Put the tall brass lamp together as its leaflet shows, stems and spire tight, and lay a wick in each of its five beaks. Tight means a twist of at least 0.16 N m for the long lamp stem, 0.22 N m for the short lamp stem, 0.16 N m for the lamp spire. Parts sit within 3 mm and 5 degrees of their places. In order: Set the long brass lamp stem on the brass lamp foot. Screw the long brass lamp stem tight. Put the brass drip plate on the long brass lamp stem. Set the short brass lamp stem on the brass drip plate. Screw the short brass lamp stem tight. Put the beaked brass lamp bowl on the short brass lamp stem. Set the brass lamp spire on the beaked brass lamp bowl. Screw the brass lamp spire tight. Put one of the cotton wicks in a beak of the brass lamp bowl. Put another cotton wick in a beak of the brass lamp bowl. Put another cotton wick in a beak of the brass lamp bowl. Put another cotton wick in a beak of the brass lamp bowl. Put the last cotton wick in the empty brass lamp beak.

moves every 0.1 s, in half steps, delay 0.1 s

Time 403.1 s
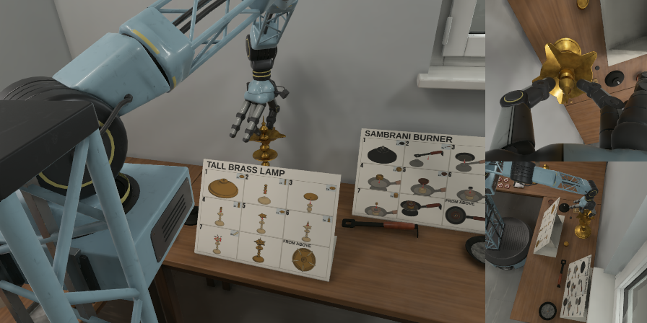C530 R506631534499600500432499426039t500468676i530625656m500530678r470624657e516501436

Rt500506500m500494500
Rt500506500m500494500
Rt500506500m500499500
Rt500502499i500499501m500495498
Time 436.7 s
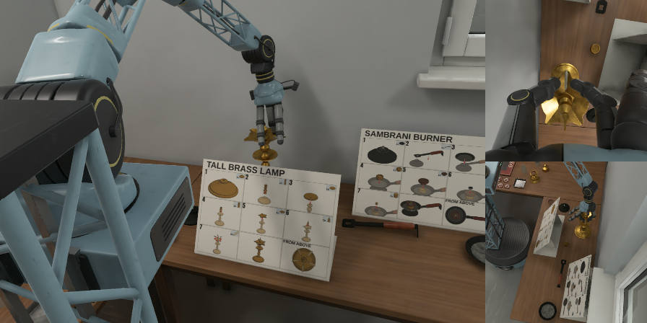C530 R518632530520598494474499403016t500478677i530619662m500517678r470624657e439497467

R509498511t500502499
R509500511t500503499
R509502508
R506504506
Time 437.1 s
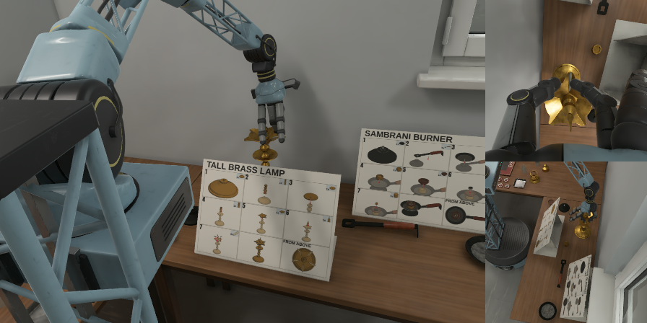C530 R520632532520598494474499403016t500478676i530619662m500517678r470624657e440498467

R504506504
R501506501
R501504499
hold
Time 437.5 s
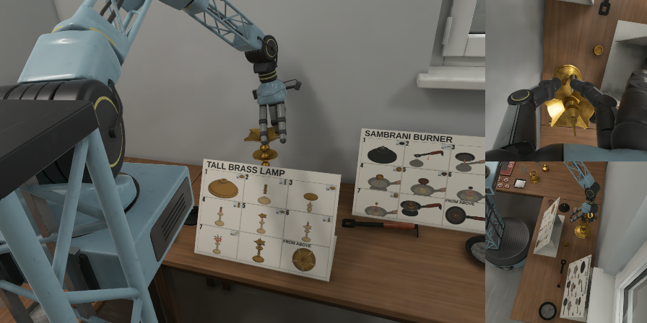C530 R521633533520598494474499403014t500480676i530619662m500517678r470624657e441500468

R500500500
hold
hold
hold
